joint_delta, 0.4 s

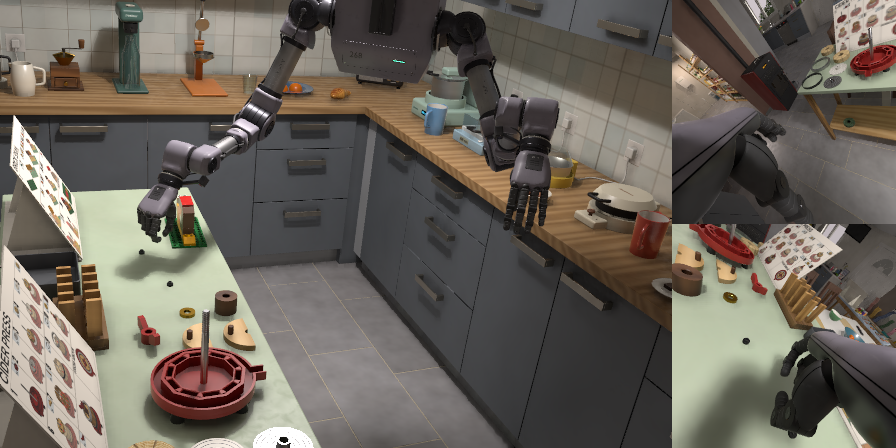R joints 9 18 78 15 -51 6, 532 -424 910, 0 0 -100, 99 -15 0, 10, tips 16 29 108, 22 64 110, 5 43 74, -11 40 66, -27 37 59. L joints 30 27 97 27 -90 3, 592 425 1178, 0 0 -100, -100 0 0, 96, tips 15 12 123, 26 -105 124, 5 -106 125, -16 -106 122, -40 -102 103. Torso joints 794. Base. Camera 2048 369 1730, -89 -20 -40, -26 96 10

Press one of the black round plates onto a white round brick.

R499502501501500500500t500500500i500500500m500500500r500500499l500500499 L500499500499499500500t500500500 B507507562
